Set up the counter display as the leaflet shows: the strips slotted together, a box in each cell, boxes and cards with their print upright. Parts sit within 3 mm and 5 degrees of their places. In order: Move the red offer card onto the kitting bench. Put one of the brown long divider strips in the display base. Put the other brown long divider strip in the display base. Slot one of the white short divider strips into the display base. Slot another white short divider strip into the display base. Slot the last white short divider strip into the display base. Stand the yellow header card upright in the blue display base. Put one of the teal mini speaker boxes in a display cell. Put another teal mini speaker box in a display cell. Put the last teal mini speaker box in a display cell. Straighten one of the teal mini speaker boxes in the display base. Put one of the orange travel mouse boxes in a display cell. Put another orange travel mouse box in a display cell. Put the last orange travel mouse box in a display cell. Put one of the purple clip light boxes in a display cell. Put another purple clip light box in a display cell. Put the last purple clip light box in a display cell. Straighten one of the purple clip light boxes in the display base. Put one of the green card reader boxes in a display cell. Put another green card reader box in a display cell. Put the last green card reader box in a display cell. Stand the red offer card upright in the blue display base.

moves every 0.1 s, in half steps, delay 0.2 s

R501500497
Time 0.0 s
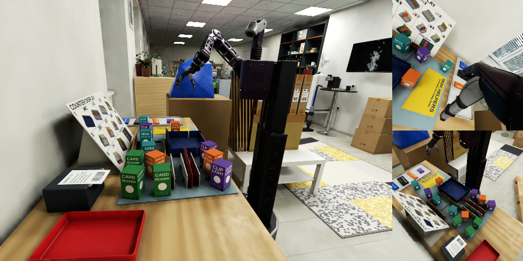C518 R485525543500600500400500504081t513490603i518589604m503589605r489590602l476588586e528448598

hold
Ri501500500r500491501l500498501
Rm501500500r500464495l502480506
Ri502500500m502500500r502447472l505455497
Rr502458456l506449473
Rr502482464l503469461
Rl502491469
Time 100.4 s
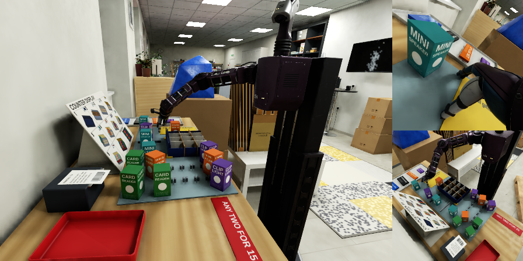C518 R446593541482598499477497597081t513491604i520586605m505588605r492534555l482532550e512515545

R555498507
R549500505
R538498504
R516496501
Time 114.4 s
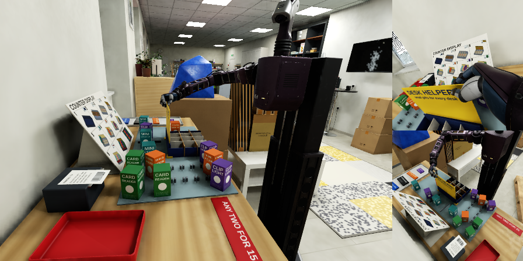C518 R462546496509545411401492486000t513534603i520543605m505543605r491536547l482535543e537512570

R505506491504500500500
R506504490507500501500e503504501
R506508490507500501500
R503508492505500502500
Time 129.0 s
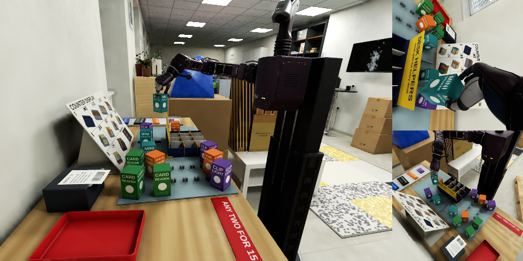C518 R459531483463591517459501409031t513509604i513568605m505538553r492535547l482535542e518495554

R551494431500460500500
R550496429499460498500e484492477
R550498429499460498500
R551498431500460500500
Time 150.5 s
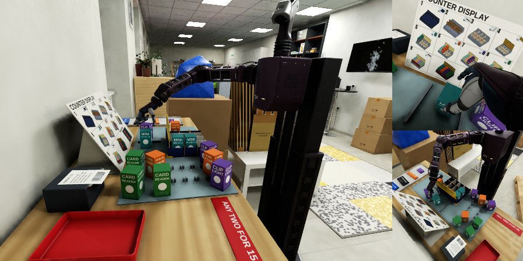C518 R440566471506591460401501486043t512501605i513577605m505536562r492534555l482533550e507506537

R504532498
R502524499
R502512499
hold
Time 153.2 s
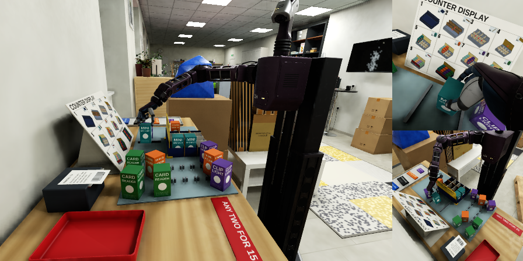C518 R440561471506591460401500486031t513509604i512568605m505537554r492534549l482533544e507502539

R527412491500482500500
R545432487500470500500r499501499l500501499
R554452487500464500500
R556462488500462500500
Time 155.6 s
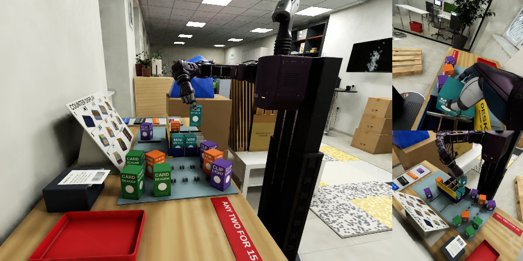C518 R503541459540591504504503400031t513509604i512568605m505537553r491535547l482535543e508502540

R523556493500486500500
R512558497
R504552498e500522496
R502536499e499508498
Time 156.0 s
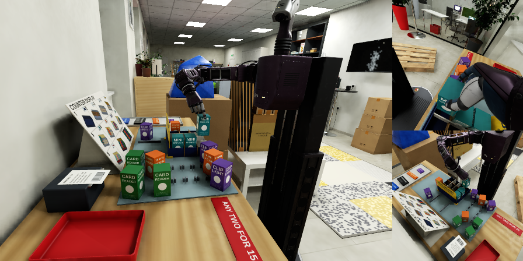C518 R509552457540591510519502402031t513509604i512568605m505537553r491535547l482535543e507509538

R502516499e499504498
hold
hold
R502500499t500515498r500501499
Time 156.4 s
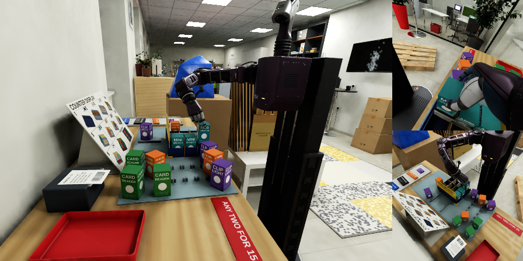C518 R509558457540591510519502402031t513509604i512568605m505537553r491535547l482535543e507510537

hold
hold
R502502499
R504506498
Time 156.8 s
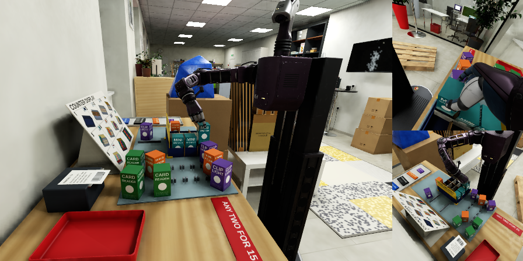C518 R509559457540591510519502402031t512509604i512568605m505537553r491536547l482535542e507510537

R504510498
R501510497
R501510497
R502510499
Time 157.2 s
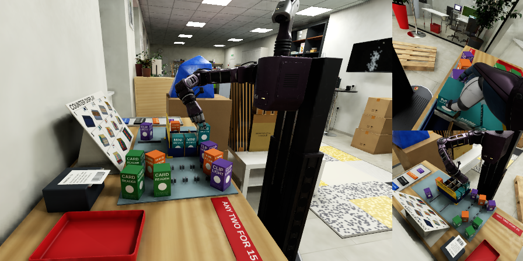C518 R509560457540591510519502402031t512509604i512568605m505537553r491536547l482535542e507511537

R504510498
R502510499
R502510499
R501510497
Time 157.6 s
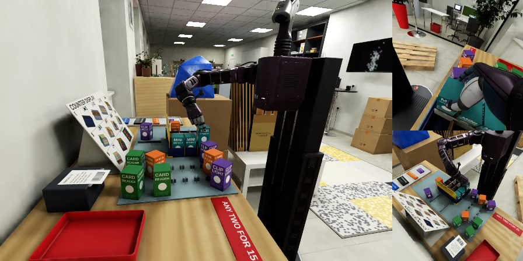C518 R509563457540591510519502402031t512509604i512568605m505537553r491536547l482535542e507513537

R501510497
R502510499
R504512498
R502512499501500502500
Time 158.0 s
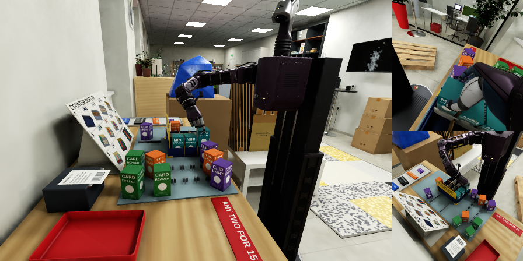C518 R509565457540591510519502402031t512509604i512568605m505537553r491536547l482535542e507514537

R502510499
R502510499
R501510497
R501510497
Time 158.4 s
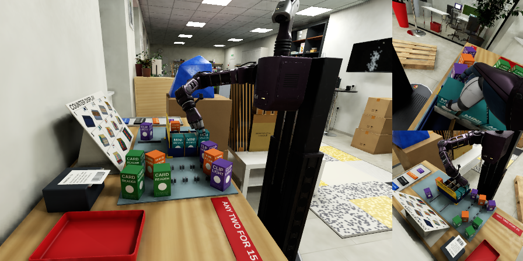C518 R509568458539592510519503402031t512509604i512568605m505537553r491536547l482535542e507515537

R504510498
R504510498
R502510499
R502510499
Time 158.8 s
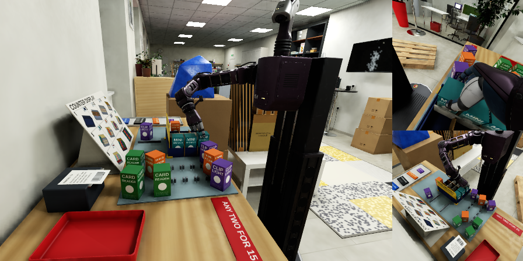C518 R509570457539591510519503402031t512509604i512568605m505537553r491536547l482535542e508517536

R502508499
Rt502516499
hold
hold
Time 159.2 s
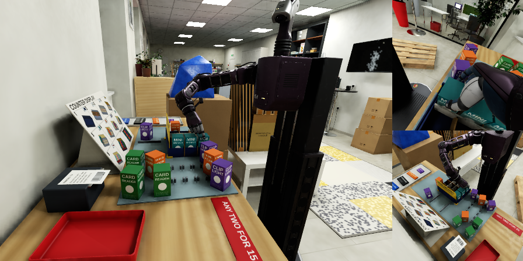C518 R509572458539592510519503402031t512509604i512568605m505537553r491536547l482535542e508518536

hold
R504496498
hold
R506498499
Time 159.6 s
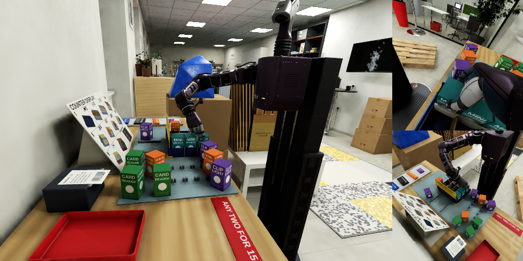C518 R509572458539591510519503402031t512509605i512568605m505537553r491536547l482535542e508517536

R504500500
R504502498
R502502499
hold
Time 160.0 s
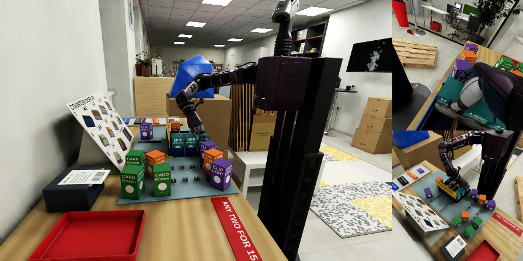C518 R510572458539592510519503402031t512509605i512568605m505537553r491536547l482535542e508518536

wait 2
R503498496
hold
R501496497
R499498498
R499500498
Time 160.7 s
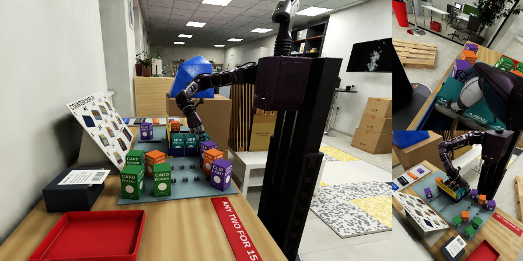C518 R510572458539591510519503402031t513509605i512568605m505537553r491536547l482535542e508518536

R499504498
hold
hold
R504502498t500512499i501488499
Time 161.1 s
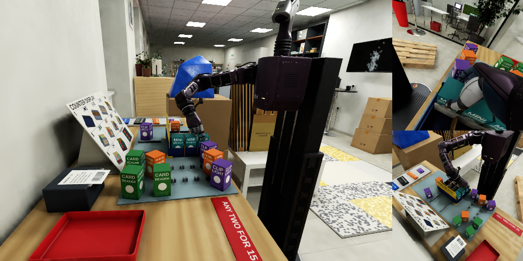C518 R509572458539592510519503402031t513509605i513567605m505537553r491536547l482535542e508518536

Rt500504500i500496500
Rt500499500i500501500
Rt500497500i500503500
hold
Rt500499500
hold
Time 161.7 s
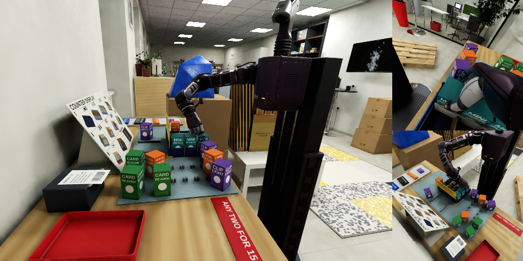C518 R509573458539592510519503402036t513505605i513570605m505537553r491536547l482535542e508518536

R502498499t500501500i500502500m500499504r500499503l500499502
Rm500499506l500499504
Ri500501500m500499506r500498506
R501494497t500501500m500500505r500499503l501499505
R501478497
R499462498499500503500i500501500m500500503r500500504l501499503e497476504
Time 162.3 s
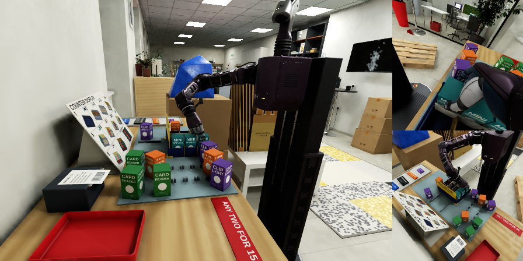C518 R509572458539592510519503402036t513506605i512572605m505536559r491534551l481534546e508518536

R487462495498500514500e497468508
R474472493495500527500t500499500r500500502l500500501e498474505
R467484492494500532500e501482506
R464494491493500535500i500501500e502484508
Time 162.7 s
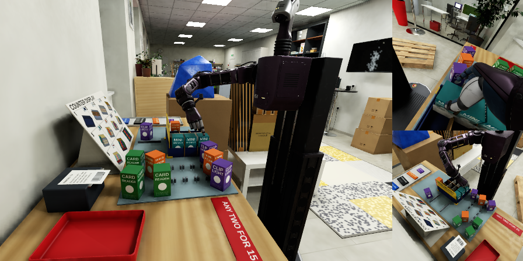C518 R507566457533594509519503402036t513506605i512573605m505536562r492534555l482532550e507512537

R464502491492500538500
R462504492492500538500t500499500i500501500
R462502492493502537500
R464502491493502537500t500498500i500501500
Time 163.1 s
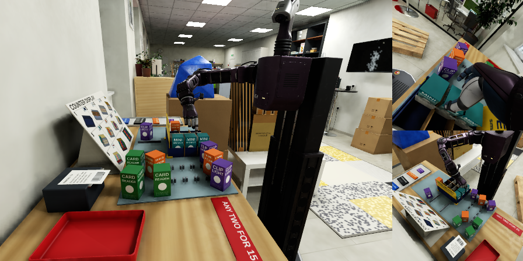C518 R497565455504600502518502402037t513505605i512574605m505536563r492534555l482533550e508510539

R464502491493500537500
R464502491493500535500i500501500
R465504493493500535500i500501500
R470504493494500532500
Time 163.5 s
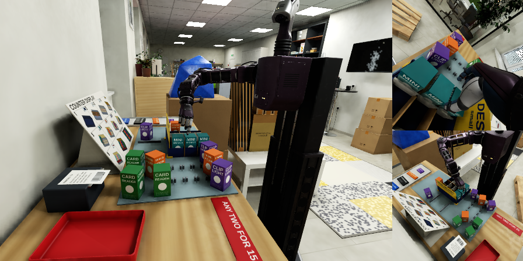C518 R489566454481598498517501401039t513504605i512574605m505536563r492534555l482533550e508510540

R478502495496500524500
R487500495497500517500
R494500496
hold
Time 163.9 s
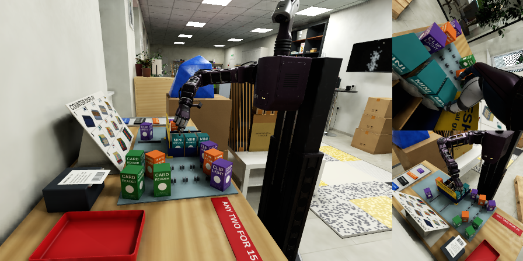C518 R482566452461592494517500401040t513503605i512575605m505536563r492534555l482533550e509512540

hold
hold
R502502499
R502506499
R502510499e500500500
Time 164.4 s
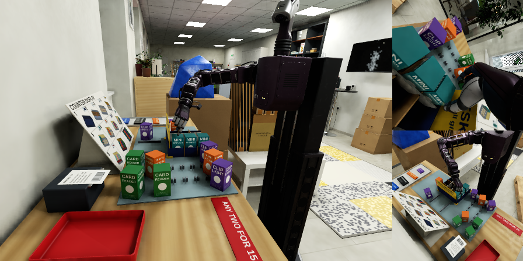C518 R481567452460591493517500401040t513503605i512575605m505536563r492534555l482533550e509512540

R502512499
R502510499
R503510496
R503510496
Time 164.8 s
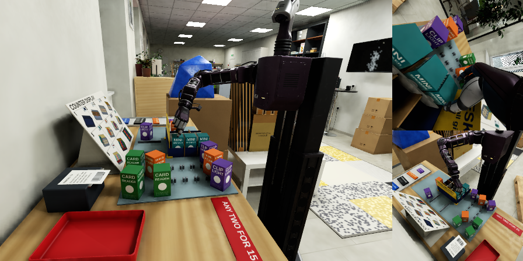C518 R481569452460591493517500401040t513503605i512575605m505536563r492534555l482533550e509513540

R502512499
R502512499
R502512499
R502512499
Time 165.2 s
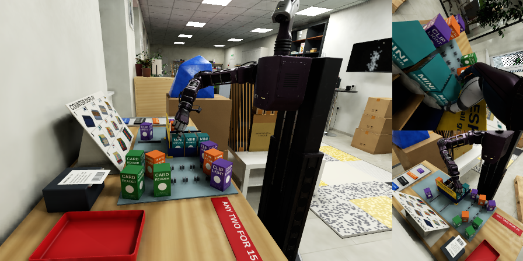C518 R481571452460592493517500401040t513503605i512575605m505536563r492534555l482533550e509514540

R502510499
hold
hold
hold
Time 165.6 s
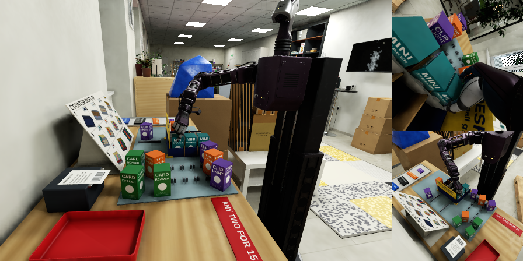C518 R481573452460592493517500401040t513503605i512575605m505536563r492534555l482533550e509515540

Rt500503500i500496500
hold
Rt500503500i500496500
Rt500503500i500496500
Rt500503500i500495500
Rt500503500i500501500
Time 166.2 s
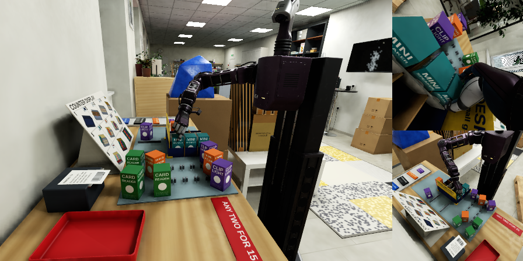C518 R481573452460592493517500401034t513507605i512571605m505536563r492534555l482533550e509515540

Rt500500499i500499500
Rt500506500i501492500m500500499r500500499l500500499
Rt500511499i501486498m500500497r500500497l501500498
Rt501514499i502485498
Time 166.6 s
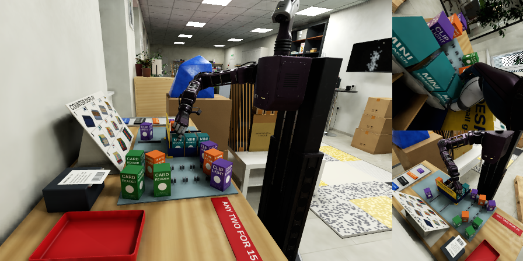C518 R481573452460592493517500401032t513508604i512570606m505536562r492534555l482533550e509515540

Rt501517498i502484498m500500497l501500498
Rm500500497r500500498l501500498
Ri501484498r500500498
Rm500500497r500500498l500500498
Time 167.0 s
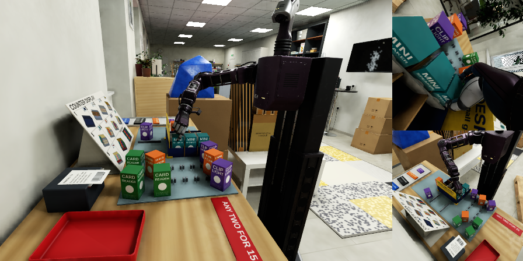C518 R481573452460592493517500401030t513509604i513568605m505536558r492534552l483533547e509515540

hold
R503498496m500500497r500500498l500500498
R503494496
R501494497500498500500
R497496499503496501500m500501499r500501499l500501499
R497498499503494501500
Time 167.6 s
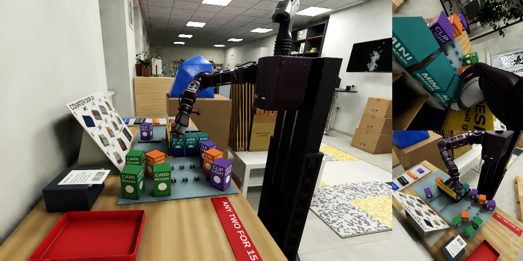C518 R481573452460592493517500401030t513509604i513568605m505536554r492534549l482533544e509515539

hold
R502502499
R504504498m500501499r500501499l500501499
hold
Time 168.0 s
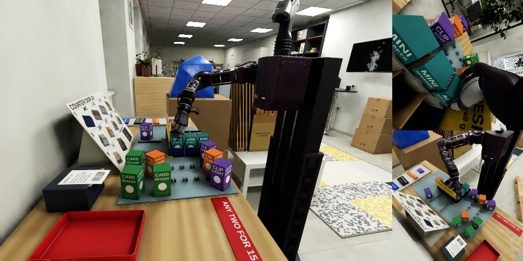C518 R480573452460592493520501402031t513509604i513568605m505537553r492534548l482534544e509514539

hold
Rt501511499i500489499
Rt500503500i500497500
Rt500499500i500501500
Rt500497500i501503500
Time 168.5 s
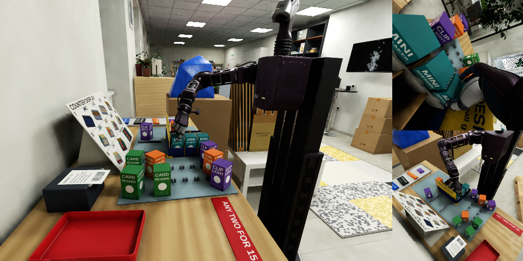C518 R481574452460592493520501402032t513509604i512568605m505538552r492535547l482535543e509515539

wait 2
Ri500501500m500500501r500500501l500500501
Rm500499504l501498502
Rm500500505r500499505l500498504
Rt500501500m500500505r500499504l500499503
